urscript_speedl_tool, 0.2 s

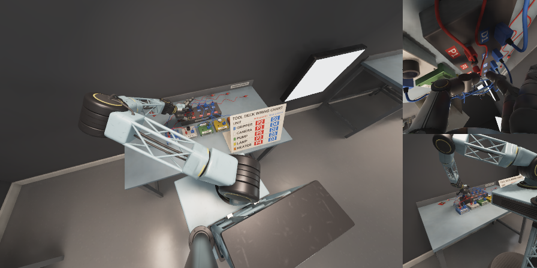R -83 841 712, 60 72 36, -1 -44 90, 15, tips 0 9 163, 30 125 156, 0 48 179, -30 126 156. Camera 1790, 0 85 53, 100 0 0

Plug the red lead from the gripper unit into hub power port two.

speedl(in_tool([-0.019, 0.021, -0.029, 0.00, 0.00, 0.00]), a=5)
rq_move(228)
set_thumb([0.000, 0.000, 0.000])
set_index([0.000, 0.000, 0.000])
set_middle([0.000, 0.000, 0.000])
set_ring([0.000, 0.000, 0.000])
